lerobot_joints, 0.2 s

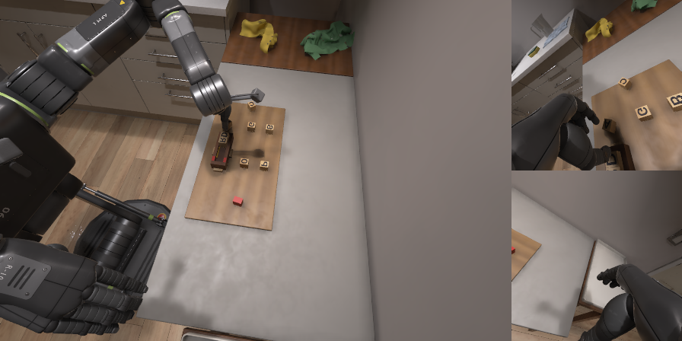R joints 132 32 -84 119 -92 95 -93, 421 -62 252, 0 0 -100, 100 0 0, 96, tips 15 -12 123, 21 106 124, 4 106 125, -13 107 122, -28 104 102. L joints 134 62 -128 113 -91 112 -21, 400 411 79, 0 0 -100, 43 -90 0, 24, tips 15 -20 124, 15 -74 126, 6 -43 74, -10 -40 65, -22 -39 59. Torso joints 181. Camera 636 -21 638, -14 46 -87, 95 32 2
{"right_j1.pos": 131.7, "right_j2.pos": 31.7, "right_j3.pos": -84.4, "right_j4.pos": 119.1, "right_j5.pos": -92.0, "right_j6.pos": 94.7, "right_j7.pos": -92.9, "right_grip.pos": 100, "right_thumb_x.pos": 15.0, "right_thumb_y.pos": -11.9, "right_thumb_z.pos": 123.1, "right_index_x.pos": 21.1, "right_index_y.pos": 105.6, "right_index_z.pos": 124.2, "right_middle_x.pos": 3.9, "right_middle_y.pos": 106.2, "right_middle_z.pos": 125.3, "right_ring_x.pos": -12.5, "right_ring_y.pos": 106.7, "right_ring_z.pos": 121.6, "right_little_x.pos": -28.2, "right_little_y.pos": 104.4, "right_little_z.pos": 102.2, "left_j1.pos": 134.1, "left_j2.pos": 61.7, "left_j3.pos": -128.4, "left_j4.pos": 113.0, "left_j5.pos": -91.0, "left_j6.pos": 112.1, "left_j7.pos": -21.2, "left_grip.pos": 25, "left_thumb_x.pos": 15.4, "left_thumb_y.pos": -19.6, "left_thumb_z.pos": 124.4, "left_index_x.pos": 15.3, "left_index_y.pos": -74.0, "left_index_z.pos": 125.9, "left_middle_x.pos": 6.2, "left_middle_y.pos": -43.2, "left_middle_z.pos": 74.0, "left_ring_x.pos": -10.0, "left_ring_y.pos": -40.0, "left_ring_z.pos": 65.4, "left_little_x.pos": -21.6, "left_little_y.pos": -38.9, "left_little_z.pos": 58.8, "t1.pos": 180.6}

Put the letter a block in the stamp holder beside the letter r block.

{"right_j1.pos": 132.0, "right_j2.pos": 31.6, "right_j3.pos": -84.2, "right_j4.pos": 119.0, "right_j5.pos": -91.9, "right_j6.pos": 94.8, "right_j7.pos": -93.0, "right_grip.pos": 100, "right_thumb_x.pos": 14.9, "right_thumb_y.pos": -11.9, "right_thumb_z.pos": 123.1, "right_index_x.pos": 21.1, "right_index_y.pos": 105.6, "right_index_z.pos": 124.3, "right_middle_x.pos": 3.9, "right_middle_y.pos": 106.2, "right_middle_z.pos": 125.3, "right_ring_x.pos": -12.6, "right_ring_y.pos": 106.7, "right_ring_z.pos": 121.6, "right_little_x.pos": -28.2, "right_little_y.pos": 104.3, "right_little_z.pos": 102.2, "left_j1.pos": 140.2, "left_j2.pos": 71.5, "left_j3.pos": -131.4, "left_j4.pos": 123.4, "left_j5.pos": -107.4, "left_j6.pos": 107.8, "left_j7.pos": -46.3, "left_grip.pos": 25, "left_thumb_x.pos": 15.5, "left_thumb_y.pos": -18.9, "left_thumb_z.pos": 124.4, "left_index_x.pos": 15.2, "left_index_y.pos": -73.8, "left_index_z.pos": 125.8, "left_middle_x.pos": 6.1, "left_middle_y.pos": -43.3, "left_middle_z.pos": 74.3, "left_ring_x.pos": -10.0, "left_ring_y.pos": -40.1, "left_ring_z.pos": 65.7, "left_little_x.pos": -21.5, "left_little_y.pos": -39.3, "left_little_z.pos": 58.4, "t1.pos": 179.2}
